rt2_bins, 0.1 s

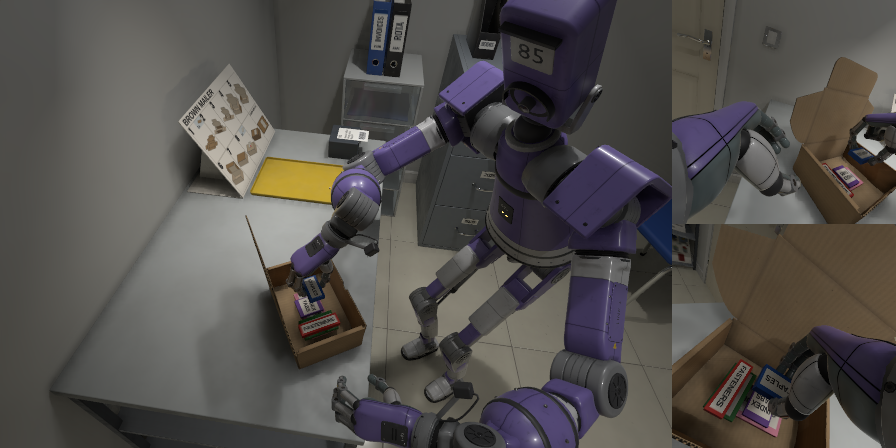R 574 -8 112, 0 0 -100, 100 0 0, 32, tips 15 20 124, 23 67 125, 7 67 126, -10 42 56. L 575 237 141, -6 -81 -59, -97 17 -14, 40, tips 15 -19 125, 22 -75 125, 4 -74 125, -13 -75 122. Base. Camera 740 446 805, -31 -63 -71, -92 39 4

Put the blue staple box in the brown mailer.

0 128 128 128 128 128 128 209 128 128 128 128 128 128 128 127 128 128 129 127 128 128 128 128 128 128 147 128 128 128 128 128 128 128 128 128 128 128 128 128 128 128
